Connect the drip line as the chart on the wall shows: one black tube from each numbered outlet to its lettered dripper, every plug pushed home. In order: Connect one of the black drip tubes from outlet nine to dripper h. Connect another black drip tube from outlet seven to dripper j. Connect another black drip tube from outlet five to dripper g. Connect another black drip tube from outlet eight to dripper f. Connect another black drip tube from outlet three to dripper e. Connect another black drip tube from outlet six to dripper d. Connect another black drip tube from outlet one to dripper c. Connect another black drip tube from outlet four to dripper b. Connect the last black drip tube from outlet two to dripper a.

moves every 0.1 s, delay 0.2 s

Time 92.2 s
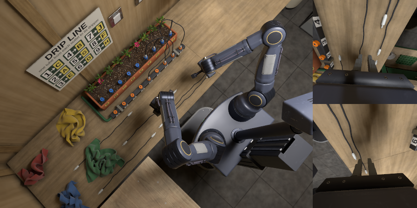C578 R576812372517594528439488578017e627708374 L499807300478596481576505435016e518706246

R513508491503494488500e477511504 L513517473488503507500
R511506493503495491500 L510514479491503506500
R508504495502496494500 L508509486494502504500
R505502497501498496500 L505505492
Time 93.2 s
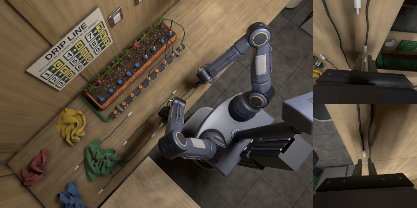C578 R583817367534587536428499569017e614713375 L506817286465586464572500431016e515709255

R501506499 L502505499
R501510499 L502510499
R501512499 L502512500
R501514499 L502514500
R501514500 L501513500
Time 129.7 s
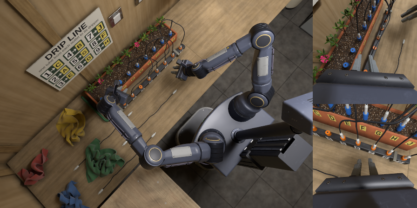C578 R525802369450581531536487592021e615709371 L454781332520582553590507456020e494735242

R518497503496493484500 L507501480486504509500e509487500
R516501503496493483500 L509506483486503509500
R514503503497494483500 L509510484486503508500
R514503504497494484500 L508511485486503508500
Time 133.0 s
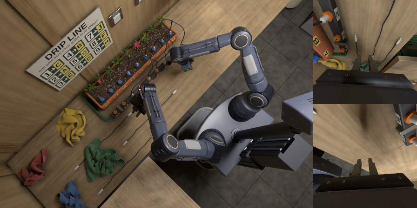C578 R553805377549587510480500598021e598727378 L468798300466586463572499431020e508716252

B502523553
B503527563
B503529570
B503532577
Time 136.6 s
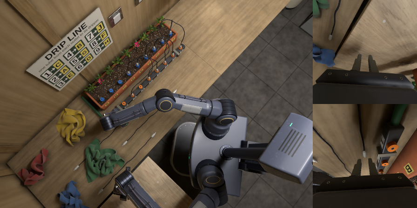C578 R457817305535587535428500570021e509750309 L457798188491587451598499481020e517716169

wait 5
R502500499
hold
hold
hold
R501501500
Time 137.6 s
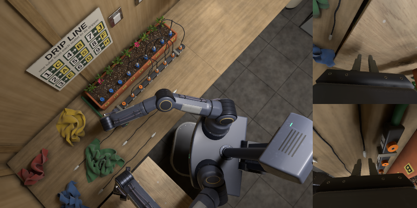C578 R457817304535587535428500570021e509750309 L457799188491587451598499481020e517716169

R501504500
R502508501
R502511501500500501500
R501513501
R501513501
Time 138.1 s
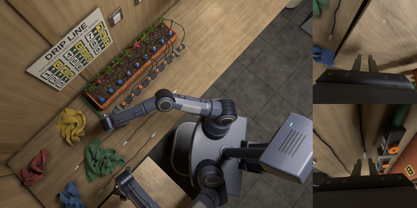C578 R457819304535587535428500570021e509751309 L457799188491587451598499481020e517716169

R501510501
R501507501e498509501
hold
hold
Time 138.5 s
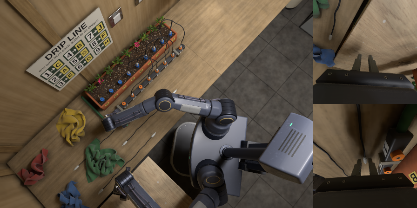C578 R457824304534587535428500570021e509753310 L457799188491587451598499481020e517716169

hold
R502499500500500500479
hold
hold
hold
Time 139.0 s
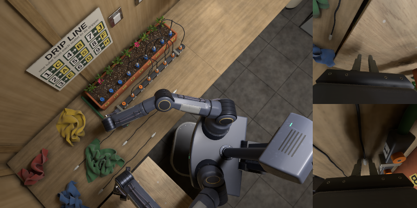C578 R457825304534587535428500570021e508754310 L457798188491587451598499481020e517716169

hold
hold
hold
hold
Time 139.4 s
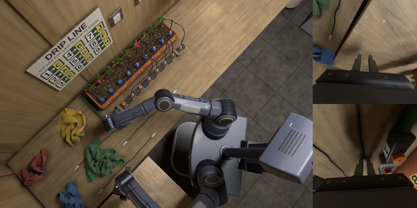C578 R457825304534587535428500570011e508754310 L457799188491587451598499481020e517716169

R503499502
R505498504
R508498507
R510497508
R512497509
R514497510
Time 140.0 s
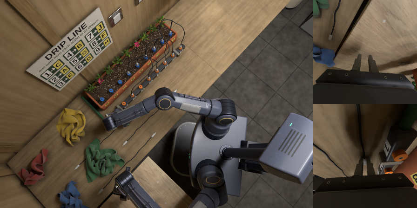C578 R458825306534587536428500569011e509752313 L457799188491587451598499481020e517716169

R515498510
R514499509
R514499508
R514498508
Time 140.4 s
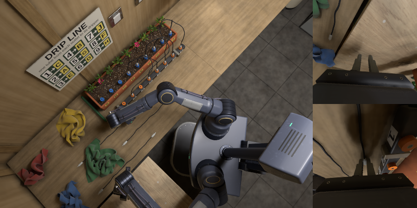C578 R463824310534587536428500570011e512747319 L457798188491587451598499481020e517716169

R515498508
R515499508
R514499507
R513499507
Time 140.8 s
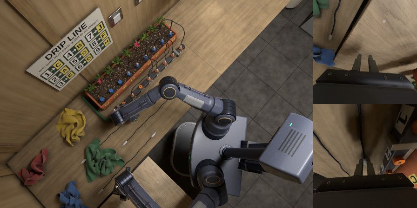C578 R469824313534587536428500569011e515743324 L457798188491587451598499481020e517716169

R510499505
R508500504
R505500503
hold
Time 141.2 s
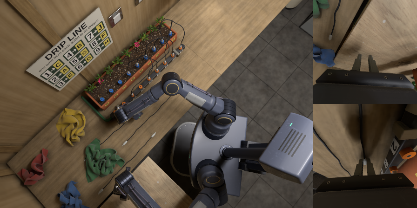C578 R474824315534587535428500570011e518740328 L458798188491587451598499481020e517716169

hold
hold
R506499502
R511499506e505497510
R517499510
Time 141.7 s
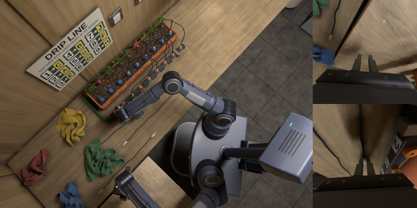C578 R475824316534587535428500570011e518739328 L457798188491587451598499481020e517716169

R520500513
R523500514
R524499515
R525498516
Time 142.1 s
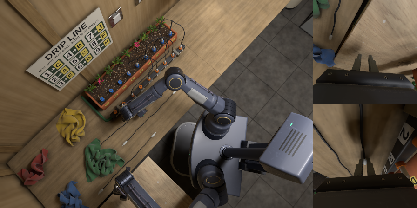C578 R481824320534587536428500570011e522736333 L457798188491587451598499481020e517715169

R524498517
R522498518
R522499518
R522499518e516493514
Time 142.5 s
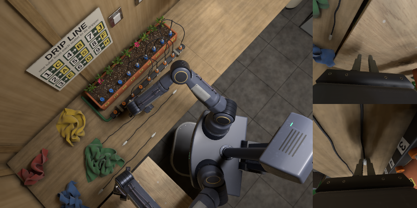C578 R491824326534587536428500569011e528731339 L458798188491587451598499481020e517716169

R522498520
R522498521
R523498521
R523498520
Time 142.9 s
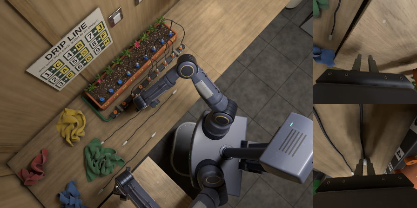C578 R499824334534587535428500570011e536727345 L458799188491587451598499481020e517716169

R523498520
R523499520
R522499519
R520499518
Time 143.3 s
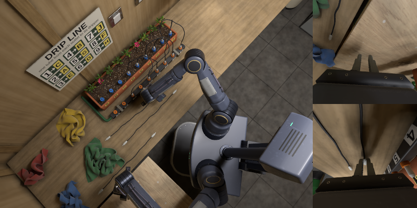C578 R509823343534587535428500570011e544723349 L458798188491587451598499481020e517716169

R518498517
R516499514e513497506
R512499510
R507499505
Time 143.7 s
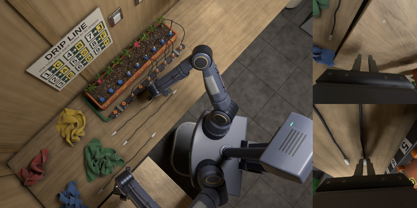C578 R517823351534587535428500570011e551719351 L458798188491586451598499481020e517716169

hold
hold
hold
hold
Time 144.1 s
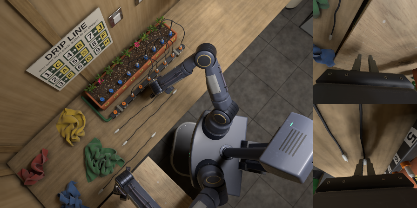C578 R520823353534587535428500570011e554718353 L457798188491586451598499481020e517716169

hold
R500499499
hold
hold
R500500500
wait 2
R500499499
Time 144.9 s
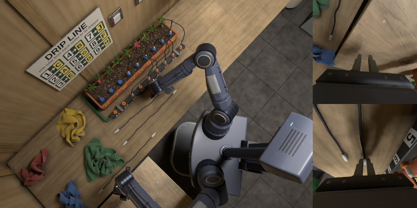C578 R520823353534587535428500570011e554718353 L458798188491586451598499481020e517716169

R499499498500499500500 B500500498
R498499497 B500500496
R497499497500499500500 B501500494
R496499496500498500500 B501500493
R495500495 B501500491
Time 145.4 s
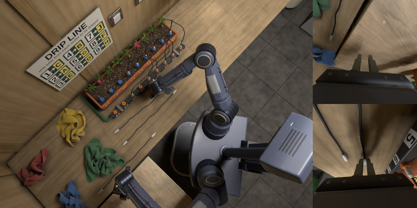C578 R520823353534587536428500569011e554719353 L457798189491586451598499481020e516716170

R494500493500498500500 B500499490
R494499493500498500500 B501499489
R493499493500497501500 B501500487
R491499491500497501500 B501500485
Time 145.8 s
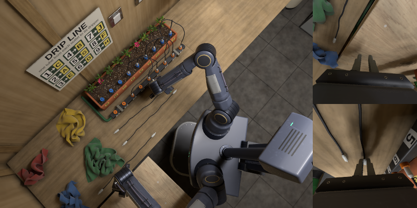C578 R520823353534587536428500569011e554719353 L455798193490587451598499478020e514716172

R490500490500497500500 B501499484
R490500490500497500500 B501499483
R489500489500496500500 B501500482
R488499488500496500500 B502500480
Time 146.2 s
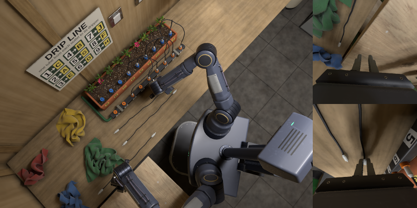C578 R520823353534587536428500569011e555720354 L453798199488587451597499474020e511716176

R487499488500496500500 B502499480
R487500488500496500500 B502499478
R486499487500495500500 B501499477
R486499486500495500500e488507497 B502499477
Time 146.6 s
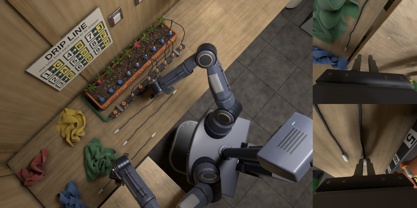C578 R520823353534587536428500569011e556722355 L450798207485587452595499469020e506716181

R485499485500495501500 B502499477
R485500486500495501500 B502499475
R484500485500495500500 B502499474
R485499485500495500500 B502499474
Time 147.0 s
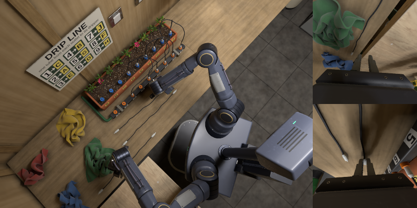C578 R520823353534587536428500569011e558724356 L447798217482586453593499463020e501716187

R484499485500495500500 B502499475
R484499485500495500500 B502499475
R484500485500495500500 B502499475
R484500485500495500500 B502500474
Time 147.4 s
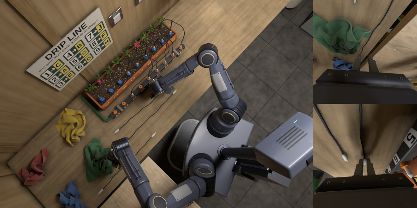C578 R520823353534587536428500569011e559726356 L444798229478586455590499456020e497716195

R485499485500495501500 B501500474
R485499485500495501500e487507495 B501499475
R485499486500495500500 B502499476
R485500486500495500500 B502499476
